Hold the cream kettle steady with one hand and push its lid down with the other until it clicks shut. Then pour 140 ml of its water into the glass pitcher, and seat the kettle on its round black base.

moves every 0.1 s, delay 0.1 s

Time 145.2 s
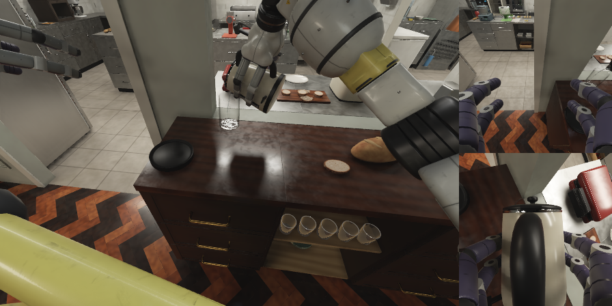C543 R523576433491591540552470580120t529423735i529568734m471574735r471417735e592554315 L366541388513555583599500485170t529598734i529403735m471403735r471598734e285544238

hold
R499495498
hold
hold
hold
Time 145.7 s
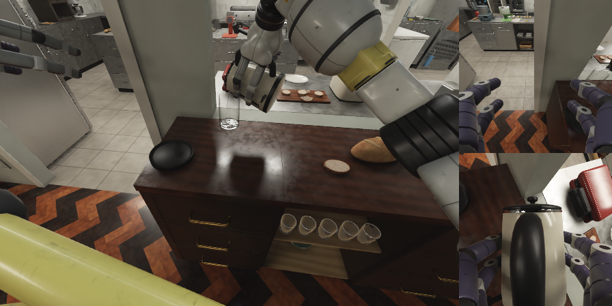C543 R523576433492591539551470580120t529423735i529568734m471574735r471417735e591553315 L366541388513555583599500485170t529598734i529403735m471403735r471598734e284544238

R500496499
hold
hold
hold
hold
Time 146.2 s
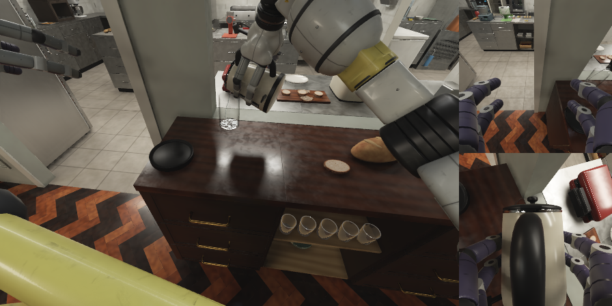C543 R523576434491591539551470580120t529423735i529568734m471574735r471417735e591552315 L366541388513555583599500485170t529598734i529403735m471403735r471598734e285544238

hold
hold
hold
hold
hold
